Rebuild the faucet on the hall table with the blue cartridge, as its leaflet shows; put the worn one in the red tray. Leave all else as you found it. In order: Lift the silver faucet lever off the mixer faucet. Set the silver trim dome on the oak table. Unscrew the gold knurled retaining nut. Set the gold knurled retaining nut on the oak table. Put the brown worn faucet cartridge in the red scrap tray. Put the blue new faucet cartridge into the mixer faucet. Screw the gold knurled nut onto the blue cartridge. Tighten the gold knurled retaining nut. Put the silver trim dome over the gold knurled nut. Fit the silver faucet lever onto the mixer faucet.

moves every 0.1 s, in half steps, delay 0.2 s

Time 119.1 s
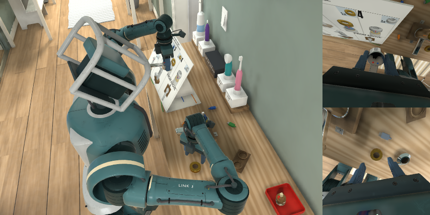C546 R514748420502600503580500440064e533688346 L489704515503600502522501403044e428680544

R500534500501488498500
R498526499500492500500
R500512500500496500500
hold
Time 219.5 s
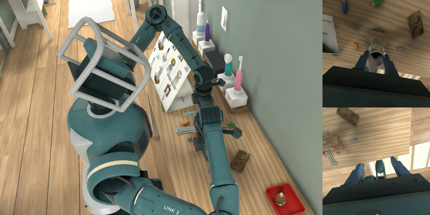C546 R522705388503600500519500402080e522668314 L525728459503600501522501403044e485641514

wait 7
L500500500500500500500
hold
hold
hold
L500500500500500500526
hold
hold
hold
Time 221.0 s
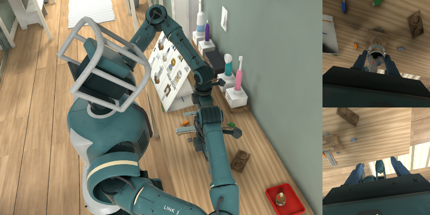C546 R522705388503600500519500402080e522668314 L525728459503600501522501403055e485641514

hold
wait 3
L500496500500500500520
L499488502
L499476502
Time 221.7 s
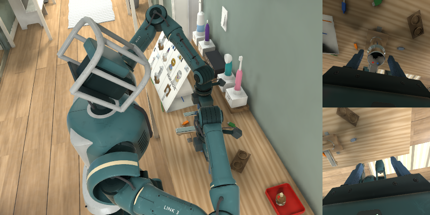C546 R522705388503600500519500402080e522668314 L525728459503600501522501403070e485641514

L500466500
L500456500
L500446500
L499440502
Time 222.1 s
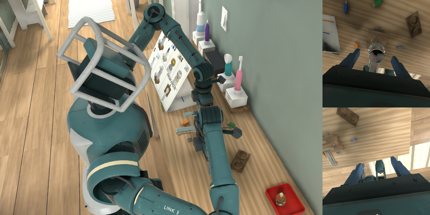C546 R522705388503600500519500402080e522668314 L525723459503600501522501403090e483639515

L497440507
L492442516
L486448526
L479454535
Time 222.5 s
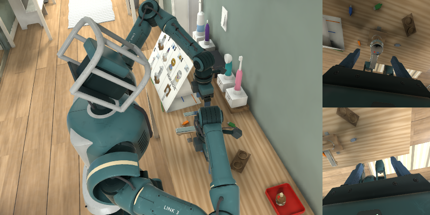C546 R522705388503600500519500402080e522668314 L525711459503600501522501403090e478635515

L476462542e459506532
L474470547e457512535
L472476551e455516534
L472476551e454516532
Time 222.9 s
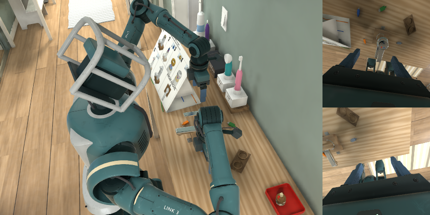C546 R522705388503600500519500402080e522668314 L521701466504600501522500403090e470634521

L472476551e455518530
L472476551e455520530
L472478551e457522526
L474478547e460522523
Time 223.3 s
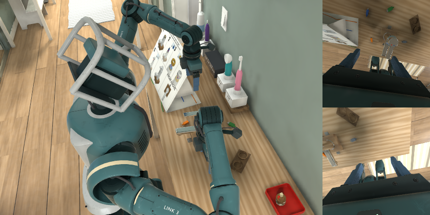C546 R522705388503600500519500402080e522668314 L515695477504600501522500403090e460638528

L476482542e467520518
L482486534502500501500e474518514
L486490525
L491492515
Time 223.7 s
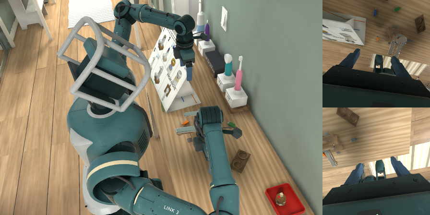C546 R522705388503600500519500402080e522668314 L509691487504600501522500403090e451643534

hold
L499498502
hold
L500500500
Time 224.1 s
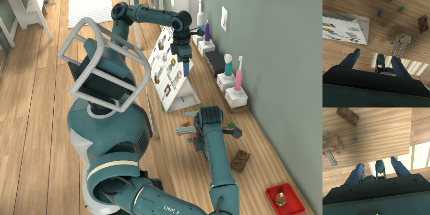C546 R522705388503600500519500402080e522668314 L507689491503600502522501403090e448645535

hold
hold
hold
hold
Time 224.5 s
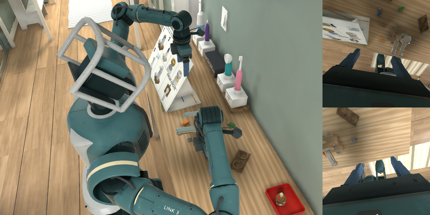C546 R522705388503600500519500402080e522668314 L507689491503600502522501403090e448645535

hold
hold
hold
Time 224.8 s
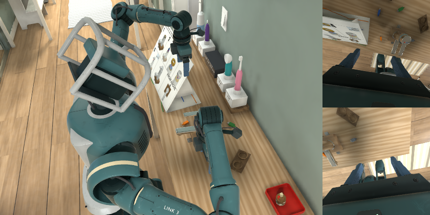C546 R522705388503600500519500402080e522668314 L507689491503600502522501403090e448645535

hold
hold
hold
hold
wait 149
done
